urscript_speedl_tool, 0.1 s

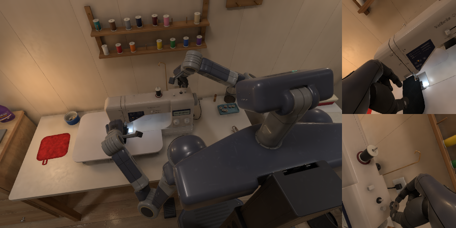R 42 647 736, 26 96 13, -60 5 80, 7, tips 15 31 124, 15 61 125, 7 44 67, -10 41 60, -21 40 54. L -274 776 537, -9 95 30, 26 31 -91, 12, tips 15 -28 125, 15 -66 126, 6 -44 74, -10 -40 66, -22 -39 60. Base. Camera 1749, -3 77 64, 100 4 0

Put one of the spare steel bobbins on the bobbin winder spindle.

speedl(in_tool([0.060, 0.029, 0.034, 0.00, 0.00, 0.00]), a=5) # right
rq_move(255) # right
set_thumb([0.000, 0.000, 0.000]) # right
set_index([0.000, 0.000, 0.000]) # right
set_middle([0.000, 0.000, 0.000]) # right
set_ring([0.000, 0.000, 0.000]) # right
set_little([0.000, 0.000, 0.000]) # right
speedl(in_tool([0.000, 0.000, 0.000, 0.00, 0.00, 0.00]), a=5) # left
rq_move(222) # left
set_thumb([0.000, 0.000, 0.000]) # left
set_index([0.000, 0.000, 0.000]) # left
set_middle([0.000, 0.000, 0.000]) # left
set_ring([0.000, 0.000, 0.000]) # left
set_little([0.000, 0.000, 0.000]) # left
set_base([0.000, 0.000, 0.00])
